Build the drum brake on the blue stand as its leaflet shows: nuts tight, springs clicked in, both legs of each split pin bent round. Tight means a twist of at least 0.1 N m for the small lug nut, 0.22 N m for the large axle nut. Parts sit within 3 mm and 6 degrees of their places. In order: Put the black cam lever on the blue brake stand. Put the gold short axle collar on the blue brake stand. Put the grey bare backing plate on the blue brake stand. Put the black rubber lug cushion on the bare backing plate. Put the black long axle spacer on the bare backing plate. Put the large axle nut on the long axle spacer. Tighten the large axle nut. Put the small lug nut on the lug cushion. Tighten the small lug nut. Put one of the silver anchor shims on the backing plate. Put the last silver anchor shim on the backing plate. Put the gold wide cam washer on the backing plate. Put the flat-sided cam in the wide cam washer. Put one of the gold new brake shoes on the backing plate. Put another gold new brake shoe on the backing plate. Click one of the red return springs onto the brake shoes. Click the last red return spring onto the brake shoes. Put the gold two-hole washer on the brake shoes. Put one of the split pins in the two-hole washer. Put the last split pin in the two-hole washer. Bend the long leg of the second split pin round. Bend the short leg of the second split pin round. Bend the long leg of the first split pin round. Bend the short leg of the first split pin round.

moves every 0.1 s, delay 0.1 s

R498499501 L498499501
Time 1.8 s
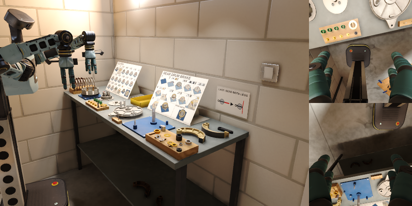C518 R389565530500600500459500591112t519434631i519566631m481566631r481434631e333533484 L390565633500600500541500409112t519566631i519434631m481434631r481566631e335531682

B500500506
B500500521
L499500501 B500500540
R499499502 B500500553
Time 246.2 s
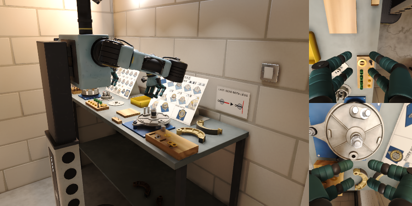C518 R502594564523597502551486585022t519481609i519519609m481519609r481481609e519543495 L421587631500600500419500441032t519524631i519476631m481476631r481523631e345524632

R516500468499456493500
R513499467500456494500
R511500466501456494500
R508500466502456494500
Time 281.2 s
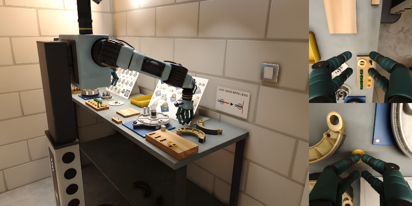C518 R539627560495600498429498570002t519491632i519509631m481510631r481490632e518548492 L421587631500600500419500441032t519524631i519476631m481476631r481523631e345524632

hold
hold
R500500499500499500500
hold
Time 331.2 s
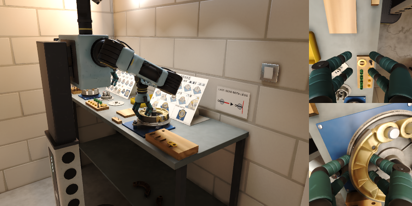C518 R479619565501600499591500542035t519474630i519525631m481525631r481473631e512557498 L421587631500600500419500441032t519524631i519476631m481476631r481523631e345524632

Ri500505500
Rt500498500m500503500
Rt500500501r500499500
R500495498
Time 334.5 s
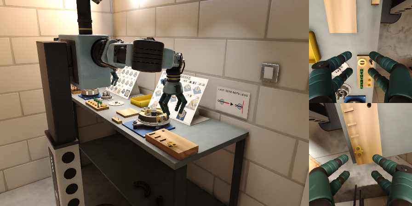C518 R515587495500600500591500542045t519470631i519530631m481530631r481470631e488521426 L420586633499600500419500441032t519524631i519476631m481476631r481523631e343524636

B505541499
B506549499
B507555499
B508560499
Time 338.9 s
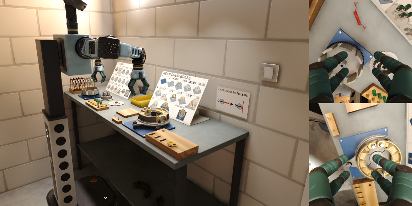C518 R472587577500600500591500541045t519470631i519530631m481530631r481470631e446521505 L375605746499600499600501496049t519533631i519468631m481468631r481532631e308525721

L497511519501453500500
L497511519501452500500
L497511519501452500500
L497511519501453500500
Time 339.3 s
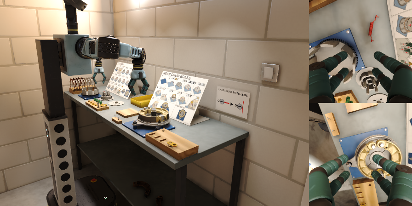C518 R472587577500600500591500541045t519470631i519530631m481530631r481470631e446521505 L375609753499600499588501547049t519533631i519468631m481468631r481532631e310526722

L497512520501453500500
L496513520501453500500
L497515520501453500500
L496516520501453500500
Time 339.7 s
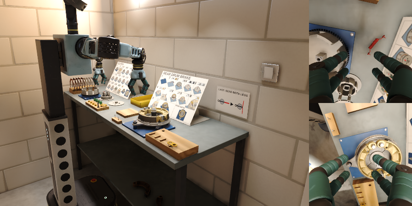C518 R472587577500600500591500541045t519470631i519530631m481530631r481470631e446520505 L374613759499600499553501585049t519533631i519468631m481468631r481532631e313528723

L497520519501453500500e514505507
L497524519501454500500e516505508
L497530517502460500500
L497533514502468500500
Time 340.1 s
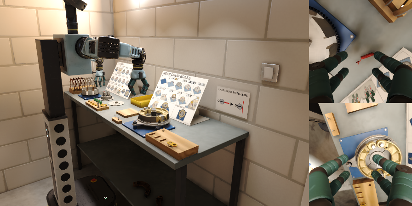C518 R472587577500600500591500541045t519470631i519530631m481530631r481470631e446520505 L373621766500600499506501600049t519533631i519468631m481468631r481532631e318530726

L497526508501480501500
L498515503
L499505501501496500500
hold
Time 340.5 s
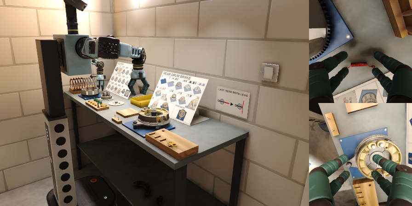C518 R472587577500600500591500541045t519470631i519530631m481530631r481470631e446521505 L373627768499600500488500599049t519533631i519468631m481468631r481532631e322532727

hold
hold
L500501498500499500500
L500503497500498500500
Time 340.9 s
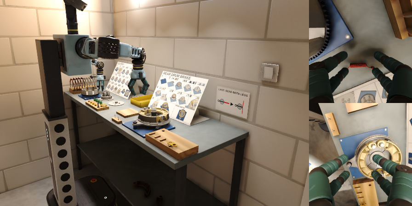C518 R472587577500600500591500541045t519470631i519530631m481530631r481470631e446521505 L373627768499600500487500599049t519533631i519468631m481468631r481532631e322532727

L501504496500497500500
L501505496500496500500
L501506496500496500500
L500506497500496500500
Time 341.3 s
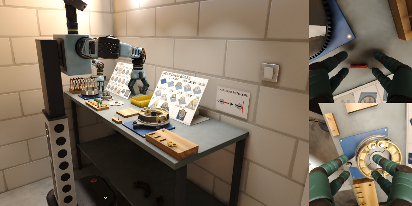C518 R472587577500600500591500541045t519470631i519530631m481530631r481470631e446521505 L373629767499600500484500599049t519533631i519468631m481468631r481532631e323533727

L500507497
L500507498
L500507499
L499507499
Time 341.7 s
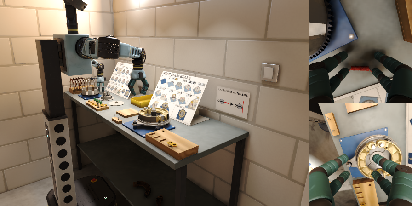C518 R472587577500600500591500541045t519470631i519530631m481530631r481470631e446521505 L373631766499600500481500598049t519533631i519468631m481468631r481532631e324534727

L499507499
L499507499
L500507499
L500507499
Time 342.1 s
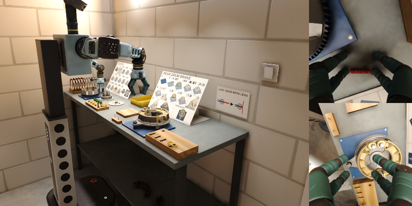C518 R472587576500600500591500541045t519470631i519530631m481530631r481470631e446520505 L373633766499600500481500598049t519533631i519468631m481468631r481532631e324534727

L500499499
Li500499500m500499501
hold
hold
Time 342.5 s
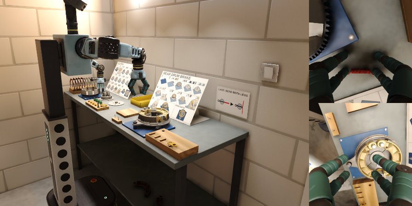C518 R473587577500600500591500541045t519470631i519530631m481530631r481470631e446521506 L373633766499600500481500598049t519533631i519468631m481467631r481533631e324534727

hold
hold
Lm500499500r500493501
Lm500508500
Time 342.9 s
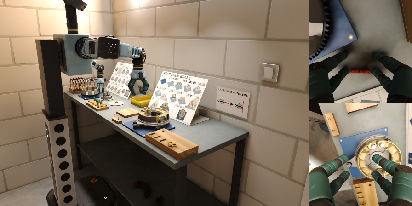C518 R472587576500600500591500541045t519470631i519530631m481530631r481470631e446521505 L373633766499600500481500598049t519533631i519468631m481467631r481531631e324534727

Lm500507501r500493501
Lr500493501
Lr500493501
Lr500492500
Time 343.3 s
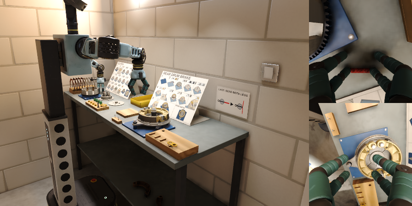C518 R472587576500600500591500541045t519470631i519530631m481530631r481470631e446521505 L373633766499600501481499598049t519533631i519468631m481471633r481526633e324534727

Lm500504500r500492499
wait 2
L499498499
L499494499
L499490500m500505499
L499488500
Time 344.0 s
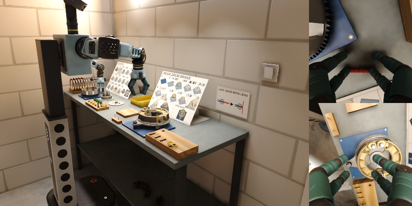C518 R472587577500600500591500541045t519470631i519530631m481530631r481470631e446521505 L373631767499600500481500598049t519533631i519468631m481471633r481525633e323534727

L499491499r500494500
hold
hold
hold
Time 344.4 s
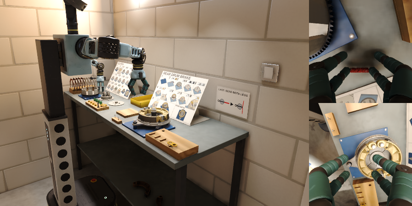C518 R472587577500600500591500541045t519470631i519530631m481530631r481470631e446521505 L373630766499600500481500598049t519533631i519468631m481471633r481525634e322533727

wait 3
L500499499
hold
L500499499501500500500
hold
hold
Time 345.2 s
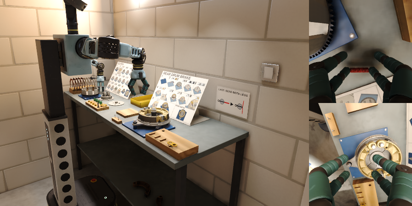C518 R472587577500600500591500541045t519470631i519530631m481530631r481470631e446521505 L373629766499600501481499598049t519533631i519468631m481471633r481525634e322533727

hold
hold
Lm500510499r500488497
Lm500509499
hold
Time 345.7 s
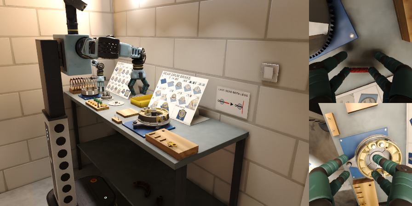C518 R472587577500600500591500541045t519470631i519530631m481530631r481470631e446521505 L373629766499600501481499598049t519533631i519468631m481471633r481524634e322533727

Lm500510499
hold
hold
hold
hold
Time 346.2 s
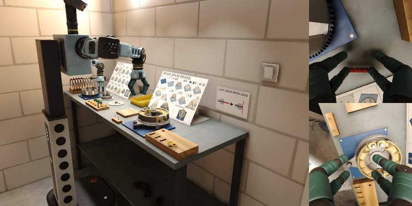C518 R472587577500600500591500541045t519470631i519530631m481530631r481470631e446521505 L373629766499600501481499598049t519533631i519468631m481470634r481524634e322533727

hold
L500486499
L500473498
L502461495500503500500
L505458488500509500500
L511463475500519500500
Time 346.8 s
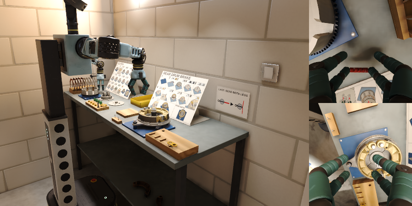C518 R472587577500600500591500541045t519470631i519530631m481530631r481470631e446521505 L374620765499600501484499599049t519533631i519468631m481470634r481524634e318530725

L518470463500529501500
L524478452499538501500
L527483446499543501500
L528487442499546500500
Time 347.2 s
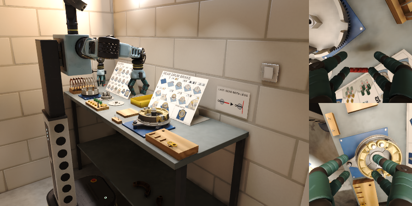C518 R472587577500600500591500541045t519470631i519530631m481530631r481470631e446521506 L380612752499600502520498598049t519533631i519468631m481470634r481524634e315528724

L528489441499546500500
L528491440499546500500
L528492441499546500500
L528492441498546500500
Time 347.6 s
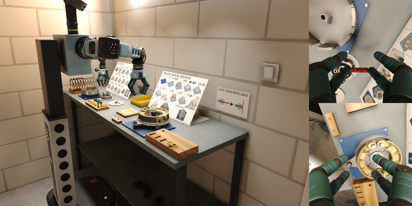C518 R472587576500600500591500541045t519470631i519530631m481530631r481470631e446521506 L388609736499600502560499580049t519533631i519468631m481470634r481524634e318529725

L528492441498546500500e524504509
L528492442499546500500e531502510
L527491442499546500500e534502510
L527491442499546500500e539504509
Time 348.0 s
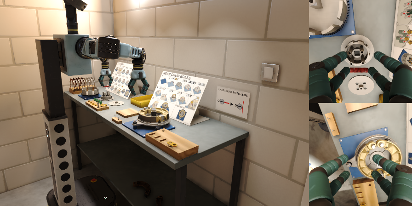C518 R472587577500600500591500541045t519470631i519530631m481530631r481470631e446521506 L399606716500600501594500535049t519533631i519468631m481470634r481524634e326530728

L527491442499546500500
L528492442499546500500
L528492442499546500500
L528492442499546500500
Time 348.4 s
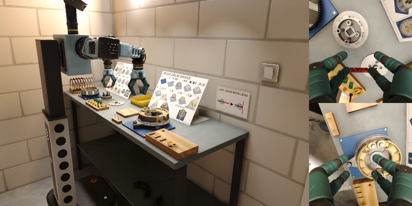C518 R472587576500600500591500541045t519470631i519530631m481530631r481470631e446521505 L407604700500600501600500491049t519533631i519468631m481470634r481524634e341532730

L527491442499546500500
L527491442499546500500
L527491442499546500500e562502487
L527492442499545500500e563499482
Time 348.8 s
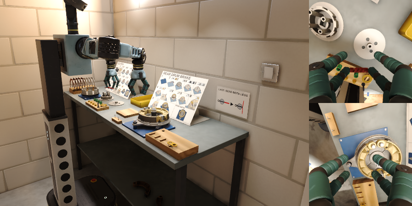C518 R473587576500600500591500541045t519470631i519530631m481530631r481470631e446521505 L416601681499600501582501443049t519533631i519468631m481470634r481524634e360534729

L527492442499545499500
L527492442499545499500
L528491442499546499500
L528491442499546500500
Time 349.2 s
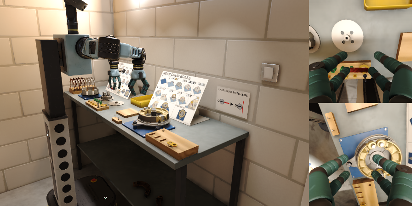C518 R473587576500600500591500541045t519470631i519530631m481530631r481470631e446520505 L425599663499600501545501411049t519533631i519468631m481470634r481524634e380533720

L528491442499546500500
L527491442499546500500
L527491443499546499500
L527492443499546499500
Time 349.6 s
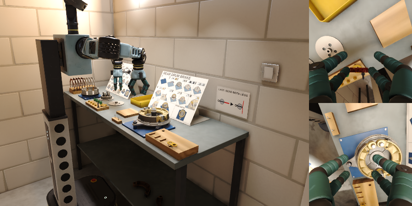C518 R473587576500600500591500541045t519470631i519530631m481530631r481470631e446520505 L434596644499600501495501400049t519533631i519468631m481470634r481524634e396533707

L527492443499545499500
L527494443499545499500
L527496444499544499500
L524501450499540499500
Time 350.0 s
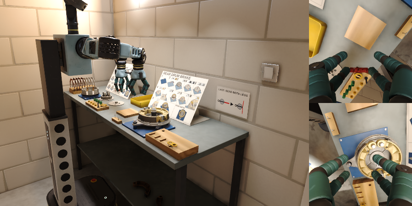C518 R473587576500600500591500541045t519470631i519530631m481530631r481470631e446520506 L443594626499600501448500415049t519533631i519468631m481470634r481524634e407532690

L520505458499534499500
L512505473499522499500
hold
L502501497499504499500
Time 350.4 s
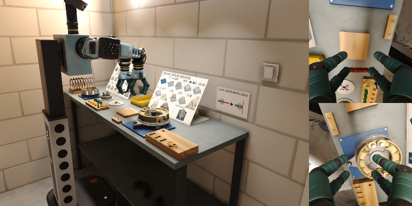C518 R473587576500600500591500541045t519470631i519530631m481530631r481470631e446520506 L449595613499600501421500439049t519533631i519468631m481470634r481524634e411532678

L500500500
hold
hold
B501497500
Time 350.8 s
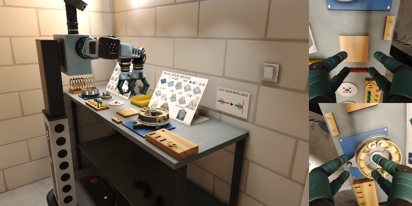C518 R473587576500600500591500541045t519470631i519530631m481530631r481470631e446520506 L449596613499600500420500440049t519533631i519468631m481470634r481524634e411532678

B503490500
B506479500
B509468500
B512458500
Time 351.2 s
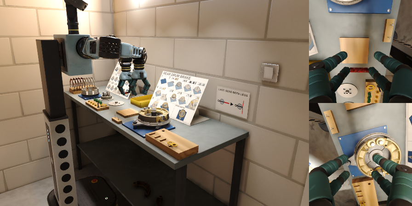C518 R478587572500600500591500541045t519470631i519530631m481530631r481470631e452520500 L455595608500600500420500440049t519533631i519468631m481470634r481524634e417532673

B514451500
B516447500
B516446501
B515447501
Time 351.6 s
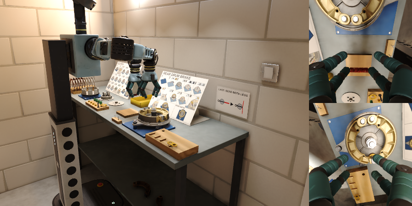C518 R494587559500600500591500541045t519470631i519530631m481530631r481470631e469520486 L471596595499600500420500440049t519533631i519468631m481470634r481524634e434532659

B514451500
B512457500
B510466500
B507477500
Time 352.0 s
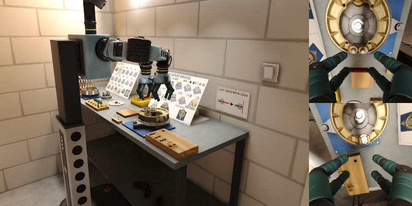C518 R511587545500600500591500541045t519470631i519530631m481530631r481470631e483520474 L487596581499600501420500440049t519533631i519468631m481470634r481524634e448532647

B504488500
hold
hold
hold
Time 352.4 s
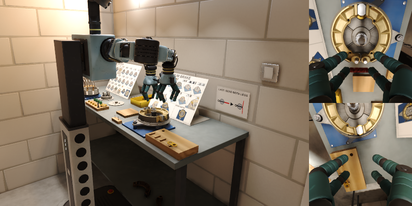C518 R512587544500600500591500541045t519470631i519530631m481530631r481470631e486521473 L489595580499600500420500439049t519533631i519468631m481470634r481524634e451532646

hold
hold
hold
hold
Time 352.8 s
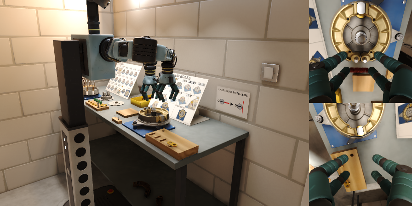C518 R513587543500600500591500541045t519470631i519530631m481530631r481470631e486520472 L490596579499600500420500440049t519533631i519468631m481470634r481524634e451532645

hold
L497501501494500495500
L498503501488500490500
L498506502480500484500
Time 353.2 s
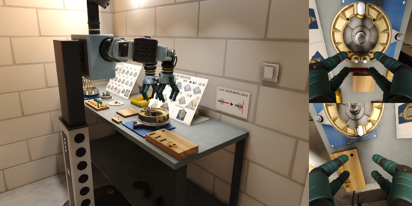C518 R513587543500600500591500541045t519470631i519530631m481530631r481470631e486520472 L489596580503600496420500439049t519533631i519468631m481470634r481524634e450533648

L497507503473500480500
L496508503469500478500
L495508502468500476500
L494509502467500476500
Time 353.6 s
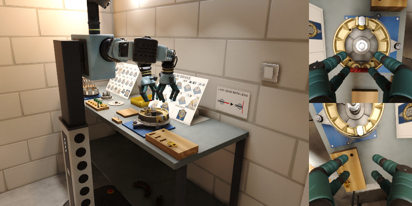C518 R513587543500600500591500541045t519470631i519530631m481530631r481470631e486520472 L490598580525591467421500439049t519533631i519468631m481470634r481524634e440540665

L495510501467500475500
L495510501467501475500
L495512501469501476500
L495516502475501481500
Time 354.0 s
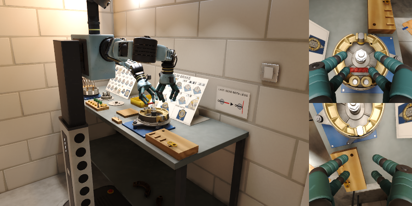C518 R513587543500600500591500541045t519470631i519530631m481530631r481470631e486520472 L490601579544568442420499439049t519533631i519468631m481470634r481524634e424553677

L495519502482500486500
L497515501
hold
L498503500498500498500
